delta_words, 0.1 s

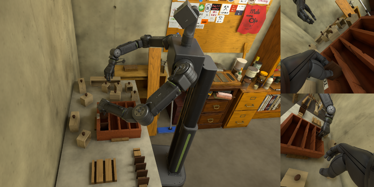R -157 837 1246, 0 100 0, -38 -1 -92, 30, tips 13 18 105, 20 61 105, 5 61 105, -8 34 55, -18 33 50. L -172 955 987, -5 100 7, 24 8 -97, 4, tips 12 -30 105, 21 -45 106, 5 -47 106, -9 -36 47, -18 -35 43. Base. Camera 1068, 5 61 79, 100 -9 0

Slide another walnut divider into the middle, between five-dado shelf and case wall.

R right 0 open 1t500499500m501500500r500500499l500500500 L down 26 tipaway 0 close 4t502488496i498507498m500506497r500500500l500500500 B500500500
